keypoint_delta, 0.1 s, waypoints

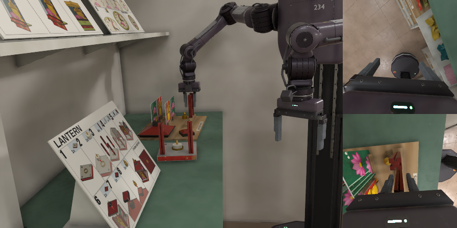R 76 384 1689, 0 100 0, 98 0 -22, 36. L 335 319 860, 0 100 0, -68 0 73, 110. Base. Camera 479, -2 25 97, 100 7 0

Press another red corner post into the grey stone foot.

R500504500500500500500500500 L500500500500500500500500500 B500500500
